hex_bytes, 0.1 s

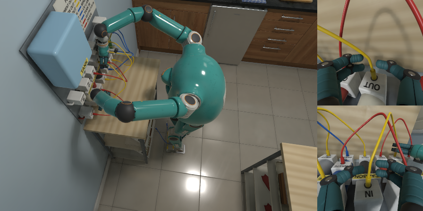R -326 968 829, -9 99 -13, -2 -13 -99, 22, tips 0 -20 129, 12 19 131, -12 19 131. L -352 1144 658, -7 93 35, -34 31 -89, 24, tips 0 21 129, 12 -22 131, -12 -19 130. Base. Camera 2109, 0 88 48, 100 0 0

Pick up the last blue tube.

800800800800800800CB6800800800800800800800800800800800800800800800CB2800800800800800800800800800800800800
